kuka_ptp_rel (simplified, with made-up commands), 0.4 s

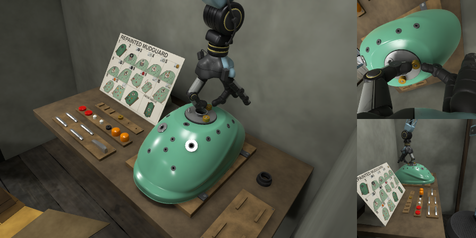R joints 5 58 -8 94 13 28 6, 749 -128 209, 0 0 -100, 89 -45 0, 19, tips 0 -22 158, 30 120 161, 0 20 160, -30 125 157. Torso joints 763. Base. Camera 148 -490 626, 64 52 -57, 66 -74 7

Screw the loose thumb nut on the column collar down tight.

PTP_REL {A1 6.67, A2 -0.26, A3 9.38, A4 0.03, A5 -17.00, A6 -0.37, A7 -31.77}
GRIP(18.8)
SET_index({index_x 0.0, index_y -1.9, index_z 1.6})
